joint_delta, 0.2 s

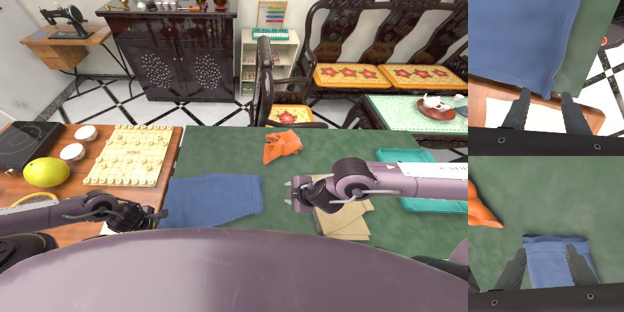R joints 104 66 -137 142 -45 -39 60, 328 -194 951, 36 10 -93, -93 3 -36, 50. L joints 53 89 -109 128 -41 -32 37, 203 321 837, 0 -1 -100, -98 -21 0, 39. Torso joints 822. Base. Head 2 58. Camera 123 3 1519, 53 2 -84, 4 -100 0

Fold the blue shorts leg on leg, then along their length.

R500500500500500501500500 L518535525524466529562502 B500500500 E500500
